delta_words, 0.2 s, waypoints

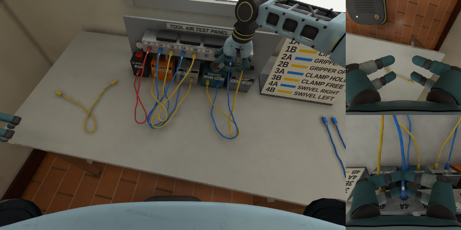R 206 451 458, 1 100 3, -98 0 21, 0, tips 19 -7 108, 19 6 107, -19 12 107, -19 -11 107. L -451 420 182, 0 100 0, -100 0 0, 28, tips 19 22 109, 19 -22 109, -19 -22 109, -19 22 109. Base. Head 0 60. Camera 611, 0 86 50, 100 0 0

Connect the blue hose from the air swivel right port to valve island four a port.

R near 2 tipaway 0 open 1t500508493i500487489m500488490r500513490 L right 0 tipaway 0 open 1t500500500i500501500m500500500r500500500 B500500500
